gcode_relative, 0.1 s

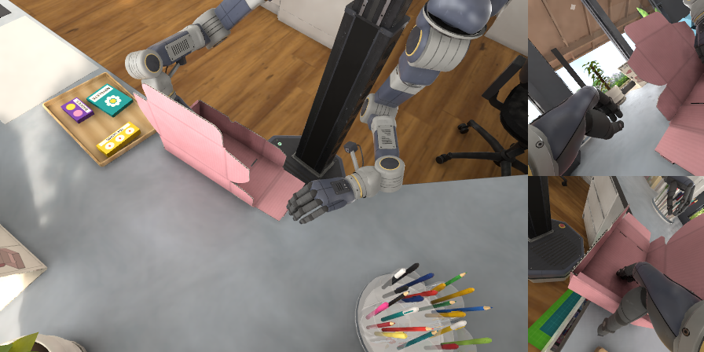R 448 -219 774, -1 -10 -99, -14 99 -10, 96, tips 15 -13 123, 21 106 124, 4 107 126, -13 107 121, -28 104 102. L 462 184 866, 59 -32 -74, -65 36 -67, 3, tips 15 -38 124, 21 -56 125, 4 -56 126, -12 -57 121, -28 -59 109. Base. Camera 807 282 1554, -45 -26 -86, -65 75 11

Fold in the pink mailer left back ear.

T2 G91 G1 X0.4 Y-0.9 Z-0.4 A0.0 B0.0 C-0.2 S3.9
